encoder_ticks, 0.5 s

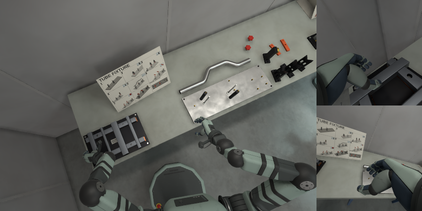R joints 152 40 58 130 53 1 22, 457 -100 301, 11 43 -89, 98 -21 1, 47, tips 12 10 105, 18 69 105, 3 69 106, -11 69 102. L joints 139 32 -5 115 47 18 78, 442 503 98, 44 8 -89, 20 -98 1, 48, tips 13 -9 104, 18 -70 105, 4 -69 105, -11 -70 102. Torso joints 752. Base. Camera 348 106 1258, 26 -3 -97, -16 -99 -1
3783,2500,2706,3529,2653,2054,2299,47,12,10,105,18,69,105,3,69,106,-11,69,102,3632,2415,1987,3355,2587,2258,2940,48,13,-9,104,18,-70,105,4,-69,105,-11,-70,102,752,0,0,2048

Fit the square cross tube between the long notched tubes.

3782,2500,2706,3527,2652,2054,2298,47,12,10,105,18,69,105,3,69,106,-11,69,102,3898,2415,1861,3540,2611,2252,2893,69,13,2,105,18,-81,105,4,-80,105,-11,-81,102,752,0,0,2048
